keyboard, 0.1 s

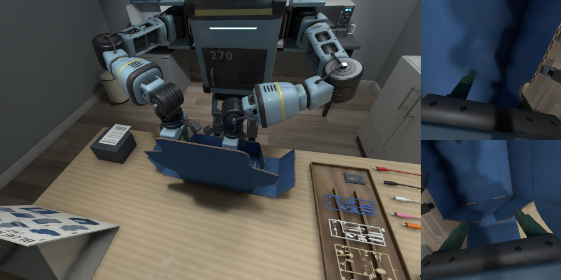R -137 509 487, 1 100 5, -28 5 -96, 94. L 46 586 512, 1 100 3, 28 -4 96, 63. Base. Camera 602, -5 70 72, 100 7 0

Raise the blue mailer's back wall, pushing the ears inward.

R> f3 w1 k1 x1
